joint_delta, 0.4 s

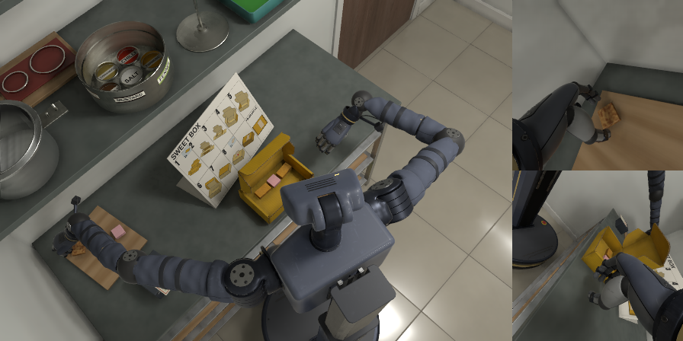R joints 38 70 -47 102 116 -72 -97, 432 -289 922, 19 16 -97, -34 94 9, 27, tips 15 26 124, 21 68 125, 4 68 125, -13 68 121, -27 70 109. L joints 79 53 -108 33 72 -52 71, 589 696 879, 0 0 -100, -28 -96 0, 62, tips 15 -8 124, 24 -85 125, 6 -85 125, -10 -40 66, -21 -39 60. Torso joints 722. Base. Camera -224 241 2392, 43 -15 -89, -48 -87 -9

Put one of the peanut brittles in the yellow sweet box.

Rt500499500i500500500m500500500r500500500l500500500 L449448527391536529452501t500500500i500500500m500500500r500500500l500500500
